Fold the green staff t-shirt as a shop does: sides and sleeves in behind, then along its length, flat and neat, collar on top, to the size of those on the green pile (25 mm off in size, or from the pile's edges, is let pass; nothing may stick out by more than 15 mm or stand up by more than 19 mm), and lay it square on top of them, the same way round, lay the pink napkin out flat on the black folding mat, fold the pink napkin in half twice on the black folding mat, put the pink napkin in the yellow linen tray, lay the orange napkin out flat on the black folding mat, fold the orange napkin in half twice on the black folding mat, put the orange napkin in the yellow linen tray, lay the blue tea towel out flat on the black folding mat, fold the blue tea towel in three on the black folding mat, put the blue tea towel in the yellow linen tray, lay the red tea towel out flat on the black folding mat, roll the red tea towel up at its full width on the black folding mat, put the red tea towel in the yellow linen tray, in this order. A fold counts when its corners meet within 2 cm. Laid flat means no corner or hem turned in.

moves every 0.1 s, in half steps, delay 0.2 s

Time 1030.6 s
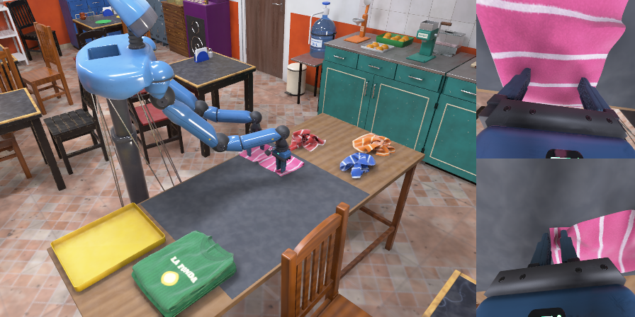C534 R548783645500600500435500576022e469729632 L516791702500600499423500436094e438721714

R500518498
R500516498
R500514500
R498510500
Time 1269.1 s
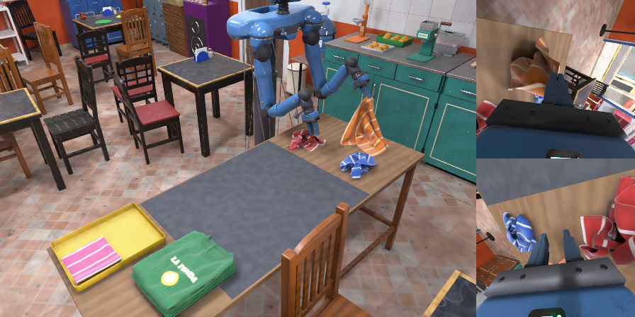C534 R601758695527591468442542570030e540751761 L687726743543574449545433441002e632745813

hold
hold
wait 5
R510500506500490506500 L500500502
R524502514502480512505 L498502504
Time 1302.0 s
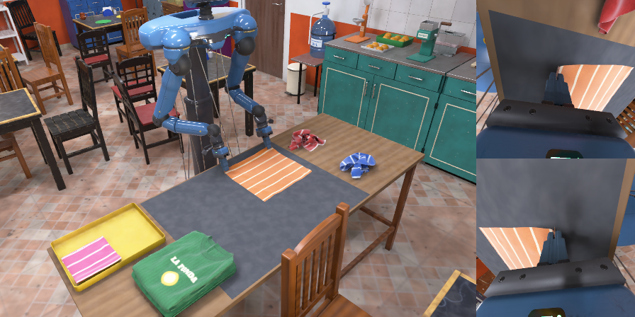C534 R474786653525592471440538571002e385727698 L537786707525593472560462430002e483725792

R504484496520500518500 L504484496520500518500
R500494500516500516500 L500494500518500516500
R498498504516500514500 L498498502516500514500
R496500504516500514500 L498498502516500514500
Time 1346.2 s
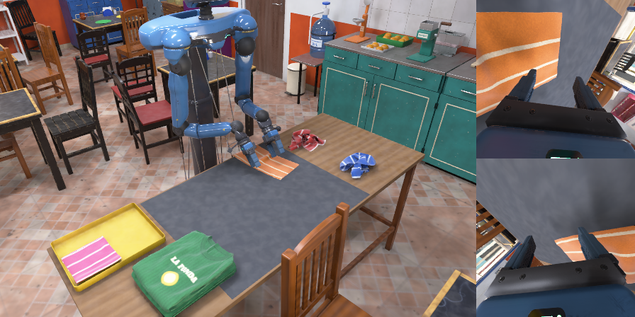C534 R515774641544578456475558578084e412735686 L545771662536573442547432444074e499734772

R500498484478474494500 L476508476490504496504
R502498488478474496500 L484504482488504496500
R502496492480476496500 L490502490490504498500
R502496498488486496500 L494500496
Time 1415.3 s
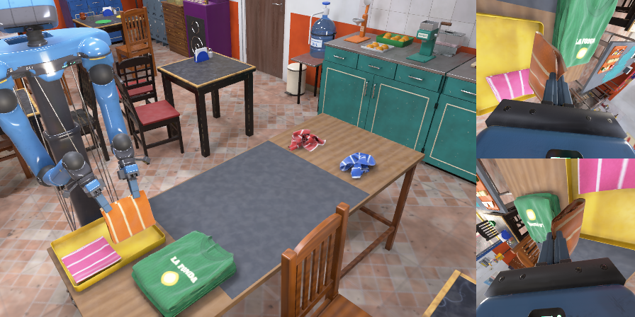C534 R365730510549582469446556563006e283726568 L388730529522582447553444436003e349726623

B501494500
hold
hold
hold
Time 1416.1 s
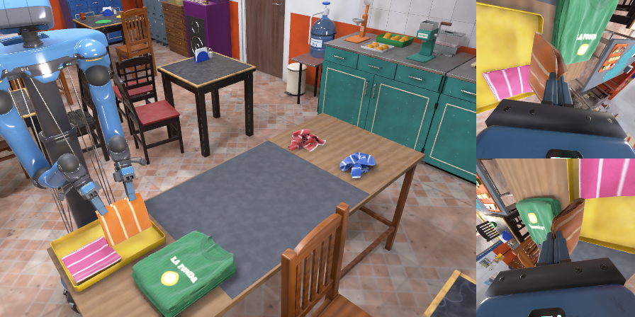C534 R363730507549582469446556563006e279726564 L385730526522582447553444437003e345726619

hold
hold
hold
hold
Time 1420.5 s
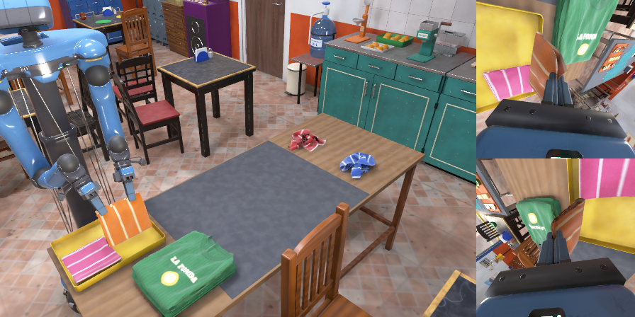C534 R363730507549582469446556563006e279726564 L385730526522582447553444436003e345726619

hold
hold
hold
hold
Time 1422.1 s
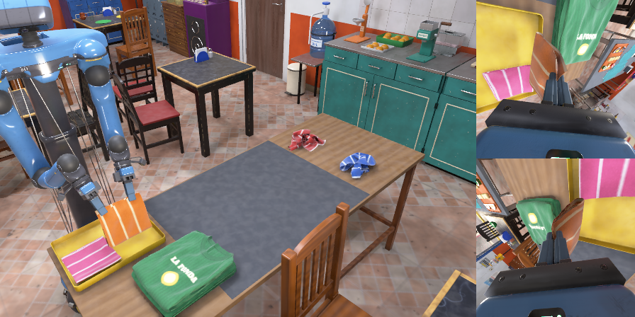C534 R363730507549582469446556563006e279726564 L385730526522582447553444436003e345726619

hold
hold
hold
hold
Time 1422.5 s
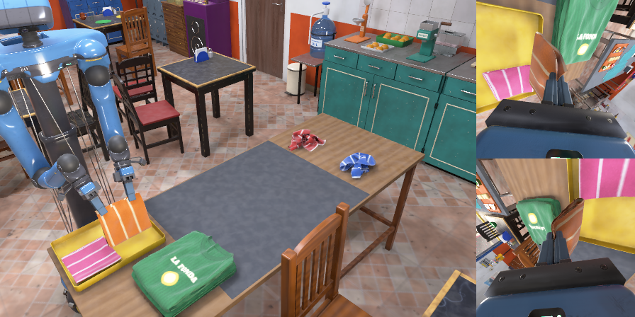C534 R363730507549582469446556563006e279726564 L385730526522582447553444436003e345726619

hold
hold
hold
hold
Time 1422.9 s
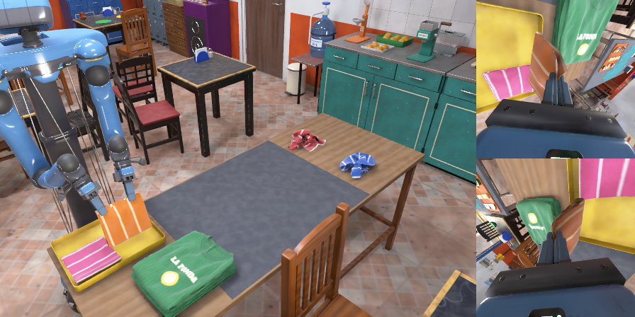C534 R363730507549582469446556563006e279726564 L385730526522582447553444436003e345726619

hold
hold
hold
hold
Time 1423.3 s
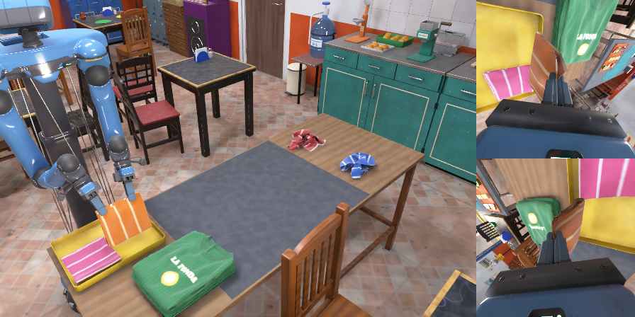C534 R363730507549582469446556563006e279726564 L385730526522582447553444436003e345726619

hold
hold
hold
hold
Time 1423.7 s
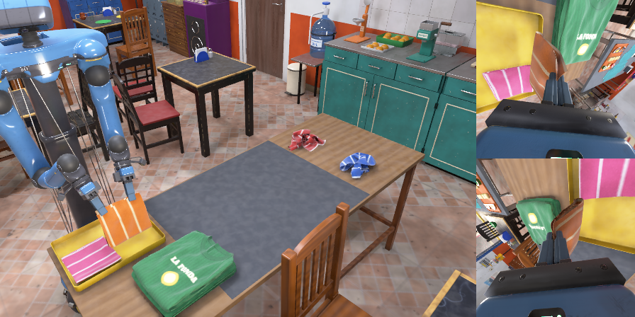C534 R363730507549582469446556563006e279726564 L385730526522582447553444436003e345726619

hold
hold
hold
hold
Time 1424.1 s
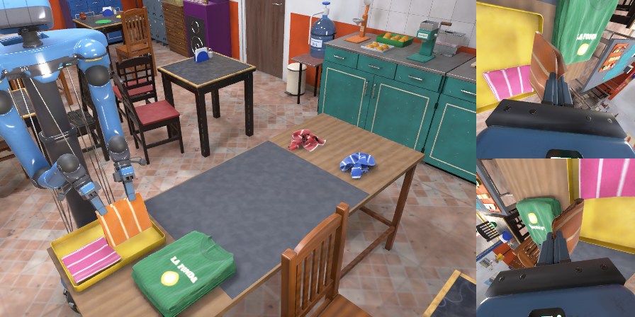C534 R363730507549582469446556563006e279726564 L385730526522582447553444436003e345726619

hold
hold
hold
hold
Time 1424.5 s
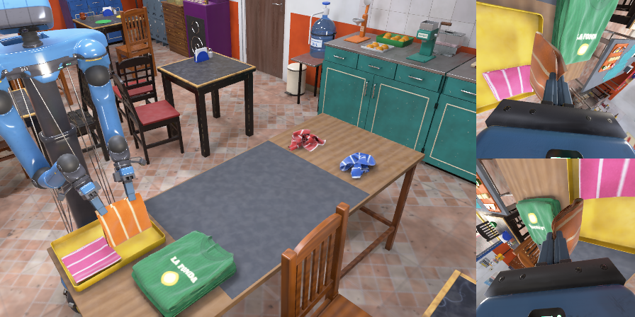C534 R363730507549582469446556563006e279726564 L385730526522582447553444436003e345726619

hold
hold
hold
hold
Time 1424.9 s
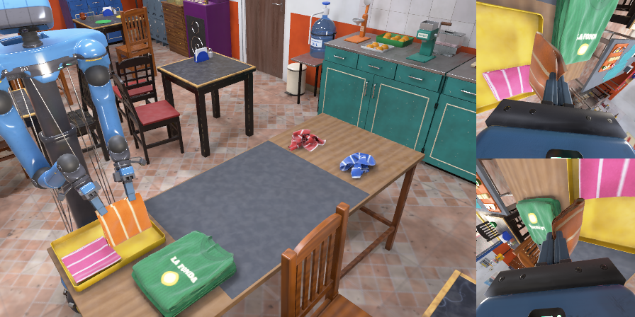C534 R363730507549582469446556563006e279726564 L385730526522582447553444436003e345726619

hold
hold
hold
hold
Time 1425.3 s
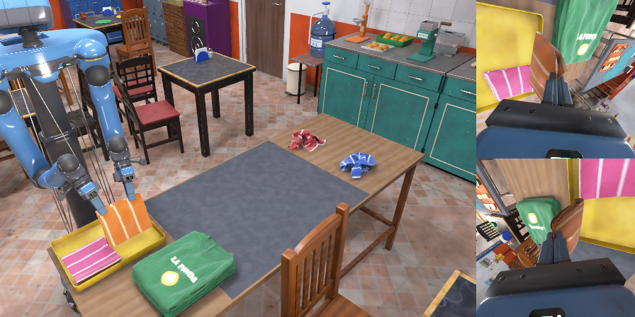C534 R363730507549582469446556563006e279726564 L385730526522582447553444436003e345726619

hold
hold
hold
hold
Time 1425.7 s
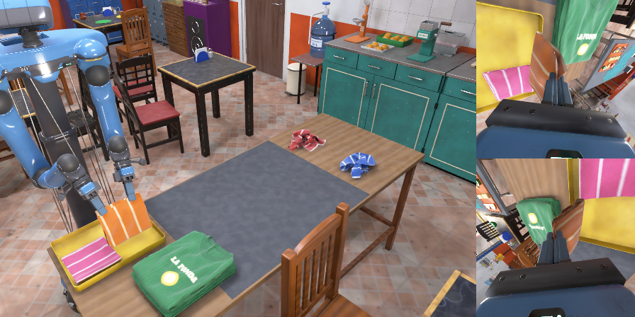C534 R363730507549582469446556563006e279726564 L385730526522582447553444436003e345726619

hold
hold
hold
hold
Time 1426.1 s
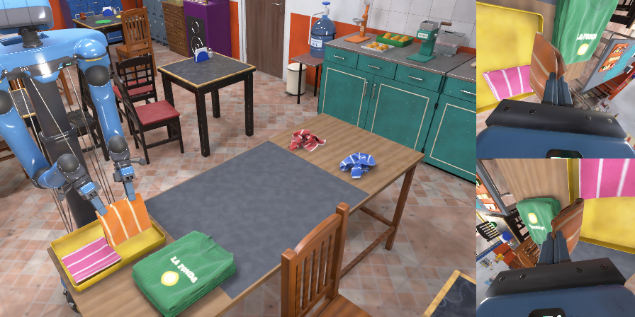C534 R363730507549582469446556563006e279726564 L385730526522582447553444436003e345726619

hold
hold
hold
hold
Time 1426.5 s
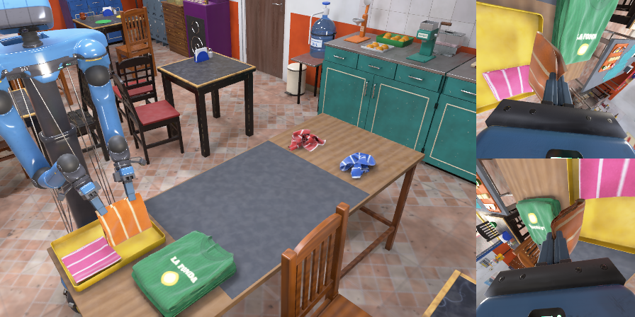C534 R363730507549582469446556563006e279726564 L385730526522582447553444436003e345726619

hold
hold
hold
hold
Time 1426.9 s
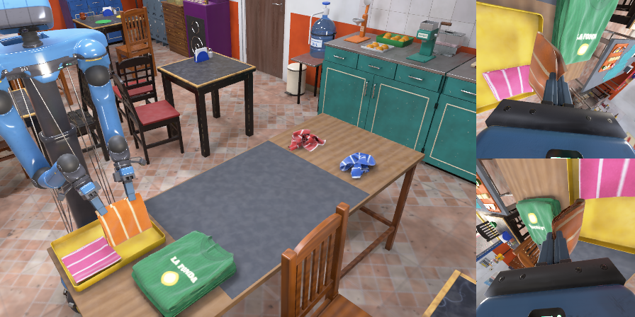C534 R363730507549582469446556563006e279726564 L385730526522582447553444436003e345726619

hold
hold
hold
hold
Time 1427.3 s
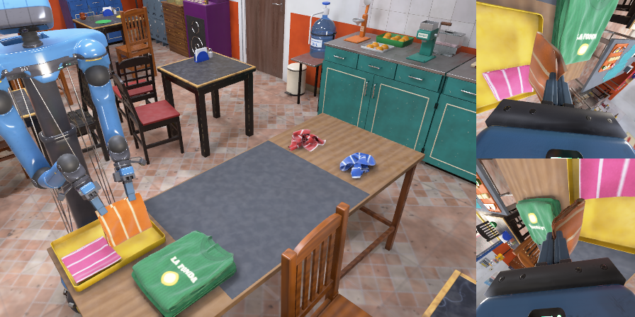C534 R363730507549582469446556563006e279726564 L385730526522582447553444436003e345726619

R514508502502500502500 L514506500
R528518500504500502500 L528516502502500502500
R538528499504500502500 L538526503504500504500
R542534499 L542534501504498504500
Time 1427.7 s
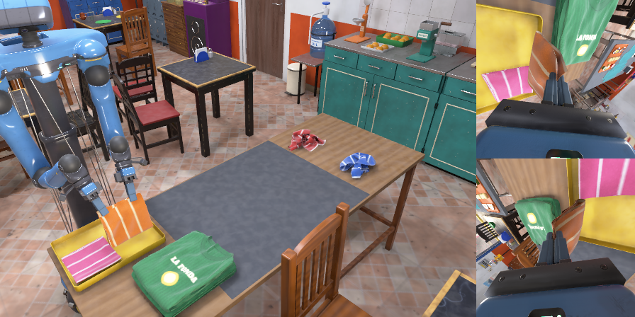C534 R365731507548582470446555564006e280726563 L387731526522582447553444436003e345726619

R534536499502500502500 L534538499504498502500
R522536496504500502500 L524538498504500502500
R514538498504500502500 L514538498
R508542500502500502500 L508542500502500502500
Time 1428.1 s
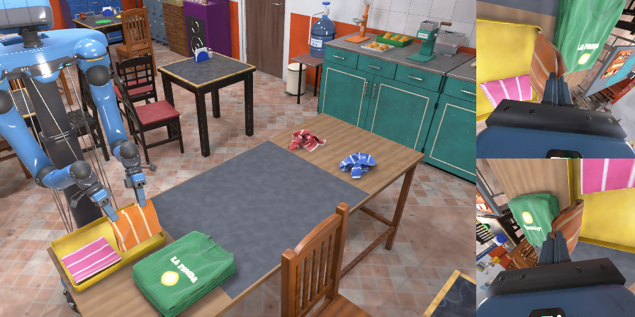C534 R373739507546584472445552565006e284724562 L395739526520584450555448435003e349725619

R502548502502500502500 L502548502
R498550504 L498548506
R492546508 L490546512
R486542516 L484542518
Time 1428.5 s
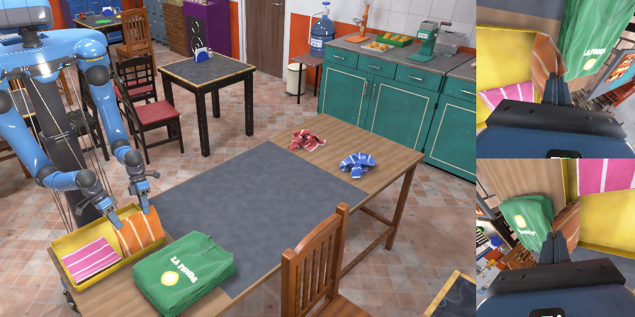C534 R374749506545585474444550566006e284724563 L397749526519585451556450434003e349726620

R482538522 L480536524
R478534526 L478532526
R478532526 L478534524
R478532526 L480532522
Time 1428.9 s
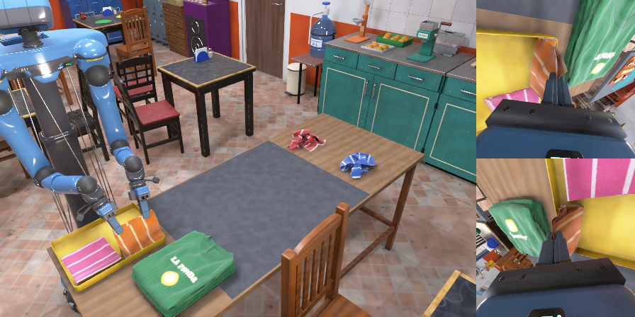C534 R371759510545585474444550566006e280727566 L393758530519585451556449434003e345729626

R478530524 L480530522
R478528522 L480528522
R478528524 L478528524
R478530524 L478528526
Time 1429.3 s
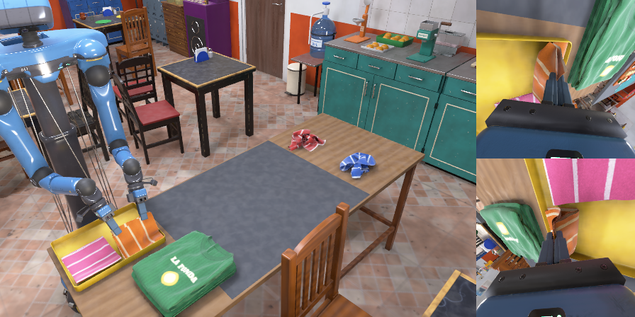C534 R366766516545585474444550566006e273730571 L389765535519585451556450434003e341732632

R478532526 L478530526
R480530528498500498500 L478530526
R478532528 L478532526
R476532526 L478532526
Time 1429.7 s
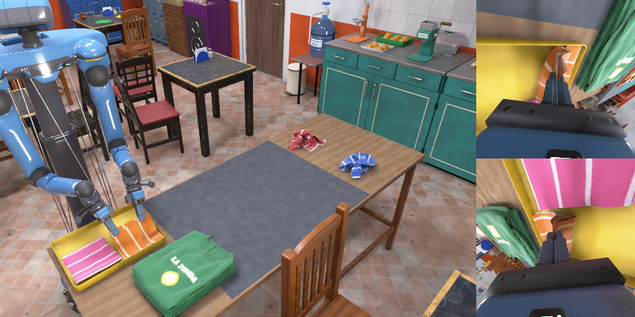C534 R362773521545585474444550566006e267733575 L384772541519585451556450434003e337734639

R476528526 L476530528498500498500
R476526528498500500500 L474528528
R473526532498500498500 L474526530498500498500
R471524534496500496500 L473524532496500498500
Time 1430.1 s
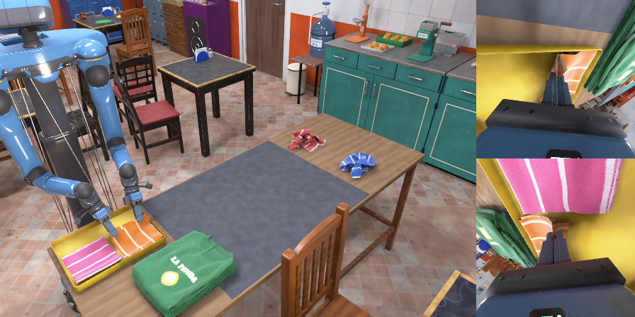C534 R356779527546585473445551566006e260735580 L379779547520584450555448435003e333735647

R476520530 L476520528496500498500
R482514524498500498500 L482516520498500498500
R490506512 L492508510
R498502502
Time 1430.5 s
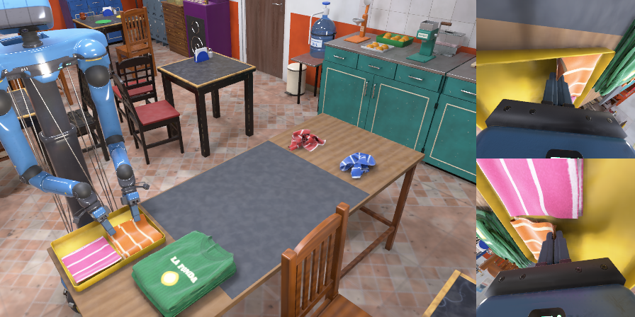C534 R351784534547583471446554565006e251736585 L373784553521583448555446436003e329736655

L500500498500500500500
hold
hold
hold
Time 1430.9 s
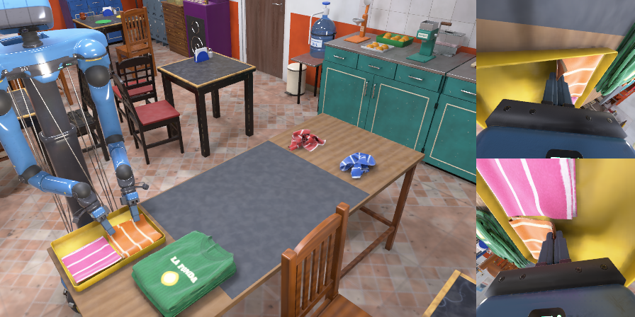C534 R350785535548583471446554565006e250736585 L373785553522583448554446436004e328736657

hold
hold
hold
hold
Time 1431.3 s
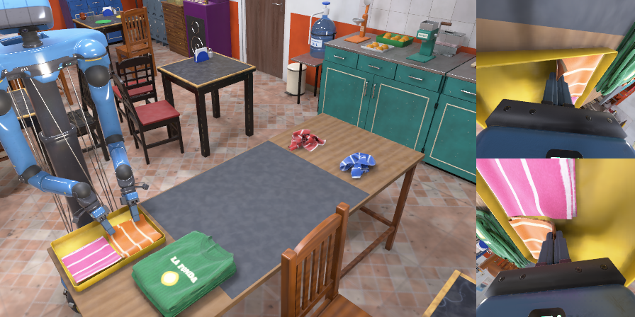C534 R350785535548583471446554564006e250736585 L373784553522583448554446436004e328736657

hold
hold
hold
hold
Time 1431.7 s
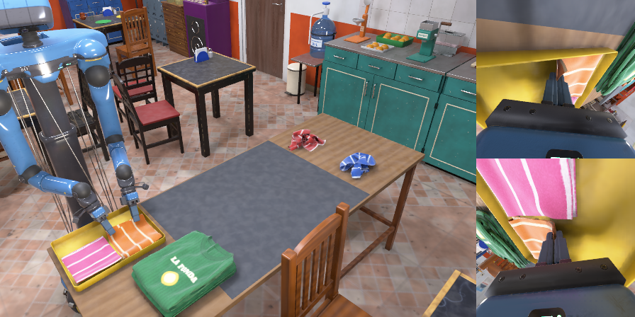C534 R350785535548583471446554565006e250736585 L373784553522583448554446436004e328736657

hold
hold
hold
hold
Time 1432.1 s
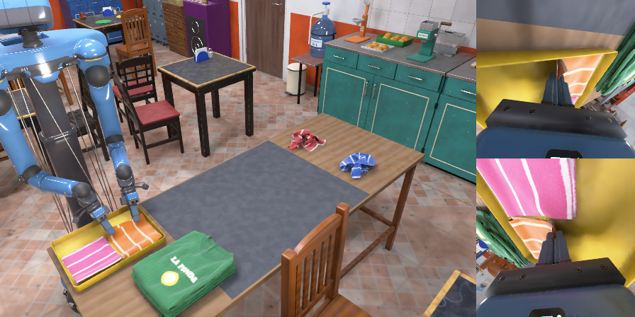C534 R350785535548583471446554564006e250736585 L373784553522583448554446436004e328736657

hold
hold
hold
hold
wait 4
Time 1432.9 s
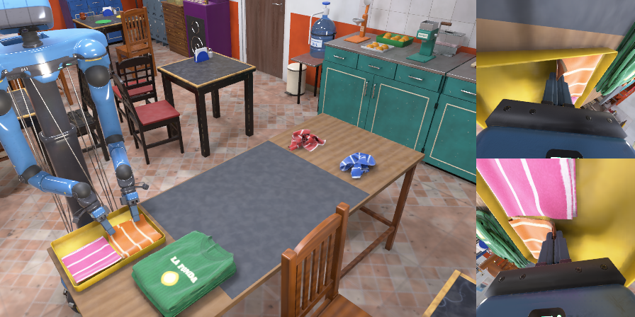C534 R350785535548583471446554565006e250736585 L373784553522583448554446436004e328736657

hold
hold
hold
hold
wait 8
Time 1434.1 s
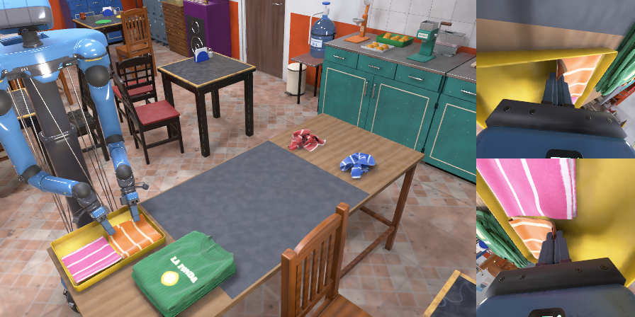C534 R350785535548583471446554565006e250736585 L373784553522583448554446436003e328736657

hold
hold
hold
hold
hold
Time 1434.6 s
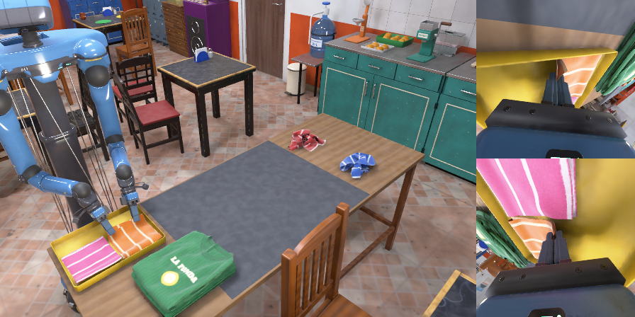C534 R350785535548583471446554565006e250736585 L373784553522583448554446436003e328736657

hold
hold
hold
hold
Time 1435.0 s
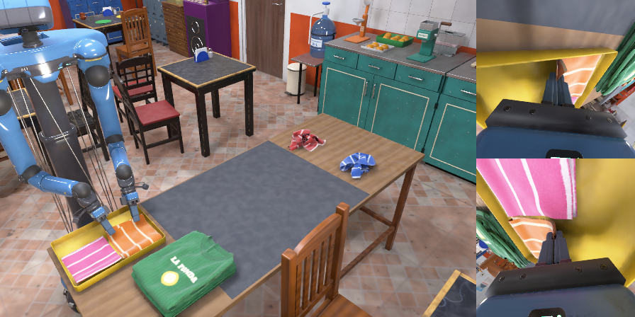C534 R350785535548583471446554564006e250736585 L373784553522583448554446436003e328736657

hold
hold
hold
hold
